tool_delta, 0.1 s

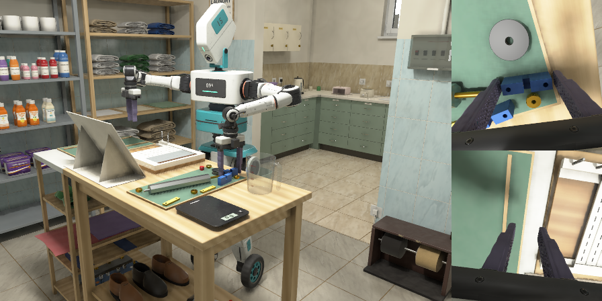R -511 395 2084, -1 100 0, 70 0 -72, 38. L 23 543 1615, 0 100 0, 80 0 60, 88. Base. Camera 572, 0 26 96, 100 -1 0

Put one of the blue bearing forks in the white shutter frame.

L500500500500500500480
